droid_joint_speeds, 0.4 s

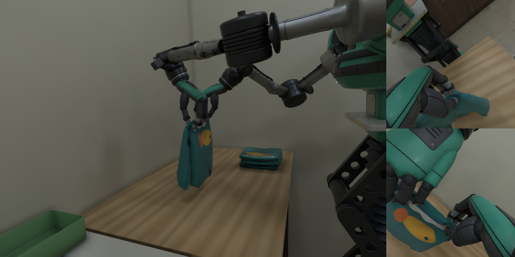R joints 49 27 -55 110 20 -84 52, 512 -30 1064, 16 1 -99, 98 13 16, 2, tips 17 42 122, 20 59 125, 4 58 125, -12 53 121, -27 55 109. L joints 81 14 -76 52 94 -115 -136, 509 100 1064, 16 1 -99, 99 3 16, 2, tips 16 -40 123, 22 -58 126, 4 -57 125, -13 -53 123, -28 -53 109. Torso joints 377. Base. Camera 205 773 1160, 40 -90 -15, -92 -40 -6

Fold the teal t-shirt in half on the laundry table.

[0.00, 0.00, 0.01, 0.02, 0.00, -0.01, 0.00, 1.00, 0.000, 0.000, 0.000, 0.000, 0.000, 0.000, 0.000, 0.000, 0.000, 0.000, 0.000, 0.000, 0.000, 0.000, 0.000, 0.00, 0.01, 0.00, 0.03, 0.01, 0.00, 0.02, 1.00, 0.000, 0.000, 0.000, 0.000, 0.000, 0.000, 0.000, 0.000, 0.000, 0.000, 0.000, 0.000, 0.000, 0.000, 0.000, -0.001, 0.000, 0.000, 0.000]
